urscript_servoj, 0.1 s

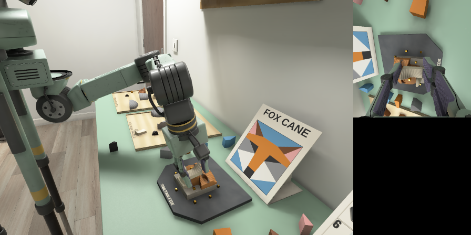R joints 20 110 83 94 -95 -100 165, 471 -491 967, 28 -4 -96, -95 16 -28, 44. Torso joints 611. Base. Camera 216 -781 1311, 50 74 -45, 83 -55 2
servoj([0.3444, 1.9270, 1.4506, 1.6409, -1.6648, -1.7438, 2.8877])
rq_move(160)
set_torso([0.611])
set_base([0.000, 0.000, 0.0000])

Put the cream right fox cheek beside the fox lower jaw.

servoj([0.3377, 1.9022, 1.4641, 1.6673, -1.6403, -1.7243, 2.8703])
rq_move(178)
set_base([0.000, 0.000, 0.0003])
